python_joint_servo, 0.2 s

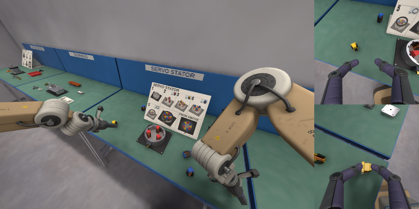R joints 104 -1 -140 129 -73 4 35, 231 -332 87, -5 -62 -79, -100 9 0, 17, tips 0 -17 144, 0 17 145. L joints 100 45 -116 109 -42 -32 -135, 526 259 150, 65 -11 -75, -17 -99 0, 38, tips 0 28 146, 0 -27 146. Torso joints 545. Base. Head -1 37. Camera 107 -1 609, 80 -2 -60, -2 -100 0
right.servo_j([1.809, -0.024, -2.444, 2.246, -1.269, 0.071, 0.613])
right.gripper.move(0.017)
right.move_thumb(0.000, -0.017, 0.144)
right.move_index(0.000, 0.017, 0.145)
left.servo_j([1.742, 0.781, -2.025, 1.911, -0.727, -0.562, -2.355])
left.gripper.move(0.038)
left.move_thumb(0.000, 0.028, 0.146)
left.move_index(0.000, -0.027, 0.146)
torso.move(0.545)
base.move(0.000, 0.000, 0.000)
head.move(-0.023, 0.640)

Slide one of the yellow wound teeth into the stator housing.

right.servo_j([1.960, 0.013, -2.336, 2.376, -1.259, 0.053, 0.507])
right.gripper.move(0.002)
right.move_thumb(0.000, 0.013, 0.128)
right.move_index(0.000, -0.025, 0.118)
left.gripper.move(0.039)
left.move_index(0.000, -0.028, 0.146)
